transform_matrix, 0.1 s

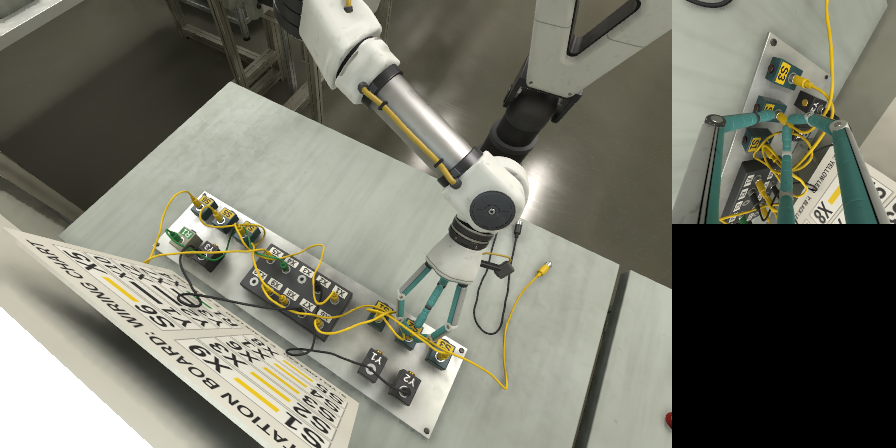R 621 -68 69, 59 -1 -81, 79 -20 58, 18, tips 0 -22 200, 9 8 201, -7 10 200. Base. Camera 771 -139 688, -40 -22 -89, -46 89 -2
matrix: 0.167 0.794 0.585 0.621 0.981 -0.196 -0.014 -0.068 0.103 0.576 -0.811 0.069; gripper: 0.018; thumb: 0.000 -0.022 0.200; index: 0.009 0.008 0.201; middle: -0.007 0.010 0.200
base: 0.000 0.000 0.000

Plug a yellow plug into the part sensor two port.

matrix: 0.169 0.798 0.578 0.621 0.980 -0.196 -0.015 -0.069 0.101 0.569 -0.816 0.064; gripper: 0.003; index: 0.001 0.004 0.198; middle: -0.003 0.004 0.199
